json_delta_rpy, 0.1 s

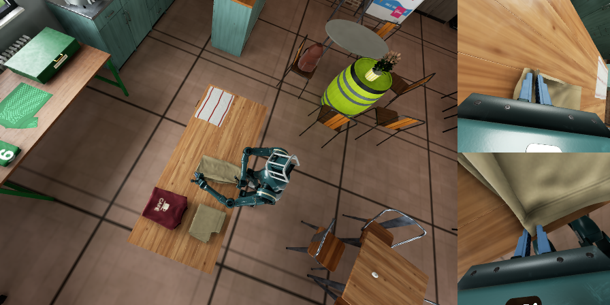R 270 135 808, 0 -18 -98, -17 -97 18, 14. L 716 222 812, 56 -45 -70, 0 -84 54, 9. Base. Camera 500 635 2724, 0 -37 -93, -92 -37 15

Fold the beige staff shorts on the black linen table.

{"right": {"position": {"x": -0.3, "y": 0.2, "z": 0.7}, "grip": 0.24}, "left": {"position": {"x": 0.0, "y": 1.6, "z": 1.7}, "rotation": {"roll": 0.1, "pitch": -0.1, "yaw": 0.0}, "grip": 0.26}}
